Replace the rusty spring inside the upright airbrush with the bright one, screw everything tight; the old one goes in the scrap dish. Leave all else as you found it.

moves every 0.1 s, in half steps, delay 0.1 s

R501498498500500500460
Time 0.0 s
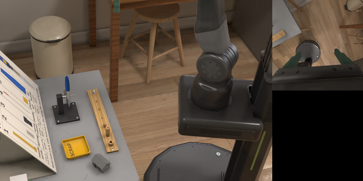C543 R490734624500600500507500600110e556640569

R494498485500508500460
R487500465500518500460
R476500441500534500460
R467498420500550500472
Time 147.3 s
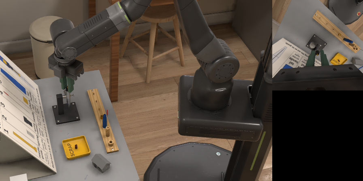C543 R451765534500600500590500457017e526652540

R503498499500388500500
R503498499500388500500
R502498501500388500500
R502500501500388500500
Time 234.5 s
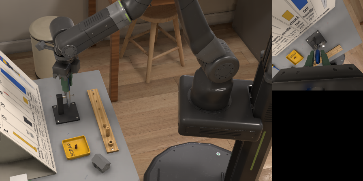C543 R451763534500600500516500599022e527651540

R502498501500396500500
R502498501500396500500
R502498501500394500500
R502500501500394500500
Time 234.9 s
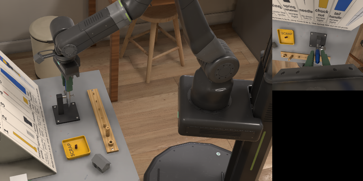C543 R451763534500600500442500582022e527651540

R502500501500394500500
R502498501500394500500
R502498501500394500500
R502498501500394500500
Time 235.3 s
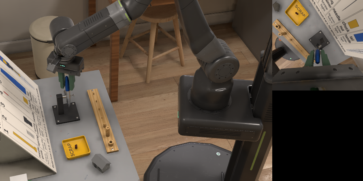C543 R451763534500600500401500516022e527651540

R502498501500396500500
R502498501500396500500
R503498499500394500500
R503500499499394502500
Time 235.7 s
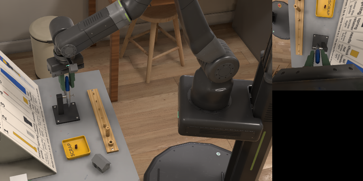C543 R451763534500600500419500442022e527651540

R502500501499402502500
R502498501500438500500
R502498501
R502498501500496500500
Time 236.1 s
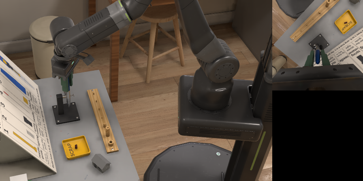C543 R451763534500600500471500404022e527651540

R504498502500500500478
hold
hold
hold
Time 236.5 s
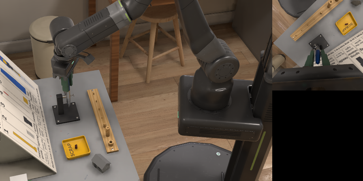C543 R451763534500600500473500404015e527651540

hold
hold
R502498501500546500500
R502498501500592500500
R502498501500610500500
